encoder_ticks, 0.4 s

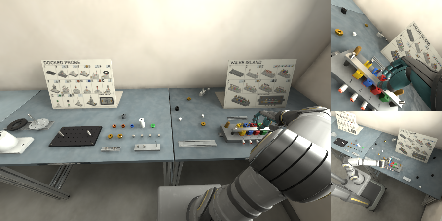R joints 42 7 -17 104 46 54 -80, 378 -297 98, 8 0 -100, 100 -1 8, 22, tips 13 22 105, 18 57 106, 4 56 105. Torso joints 425. Base. Camera 21 156 551, 72 -2 -69, -3 -100 0
2522,2122,1858,3232,2577,2661,1134,22,13,22,105,18,57,106,4,56,105,425,0,0,2048

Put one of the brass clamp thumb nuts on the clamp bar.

2504,2132,1859,3185,2496,2686,1221,22,13,22,105,18,57,106,4,57,106,425,0,0,2048
